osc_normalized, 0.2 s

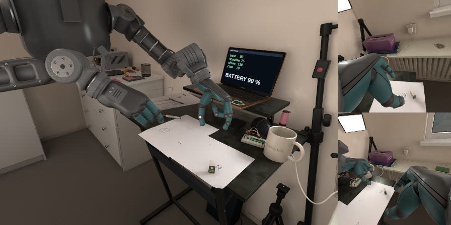R 565 35 199, -11 63 -77, 98 18 1, 33, tips 15 13 125, 15 80 126, 6 43 74, -10 40 67. L 646 210 150, 17 -28 -95, -86 -51 -1, 34, tips 15 -13 124, 15 -81 125, 6 -43 74, -10 -40 66. Camera 940 -208 413, -70 58 -42, 63 77 0

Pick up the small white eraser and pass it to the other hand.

[-0.037, 0.066, -0.109, 0.086, 0.031, -0.017, 0.30, 0.000, 0.000, 0.000, 0.000, 0.000, 0.000, 0.000, 0.000, 0.000, 0.000, 0.000, 0.000, 0.075, -0.089, -0.169, -0.050, -0.008, 0.080, 0.30, 0.000, 0.000, 0.000, 0.000, 0.000, 0.000, 0.000, 0.000, 0.000, 0.000, 0.000, 0.000]
